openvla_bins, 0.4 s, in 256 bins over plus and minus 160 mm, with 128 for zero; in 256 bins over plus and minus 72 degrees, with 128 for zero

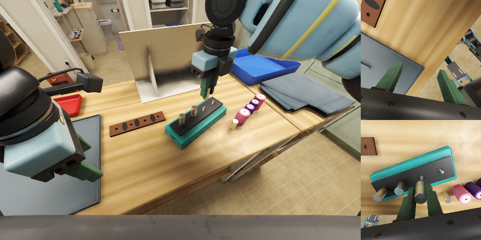R 86 -91 384, -1 63 77, 82 -44 37, 19. L -184 80 240, 0 63 77, 66 58 -47, 66. Base. Head 0 51. Camera 382, 0 -63 -77

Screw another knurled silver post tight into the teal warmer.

128 131 131 128 128 128 31 128 128 128 128 128 128 154 128 128 128 128 128
